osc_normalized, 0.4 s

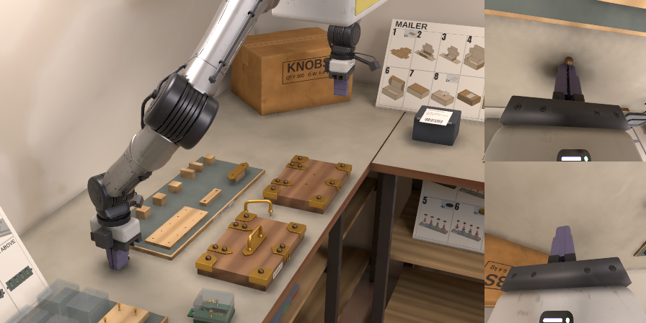R 119 -400 948, 0 0 -100, -9 100 0, 0. L 290 466 815, 0 0 -100, -100 5 0, 2. Base. Camera -539 1464 1648, 42 -80 -43, -89 -46 -1

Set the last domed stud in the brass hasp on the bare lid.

[0.000, 0.000, 0.000, 0.000, 0.000, 0.000, 1.00, 0.004, 0.009, 0.091, 0.000, 0.000, 0.000, 1.00, 0.000, 0.000, 0.000]
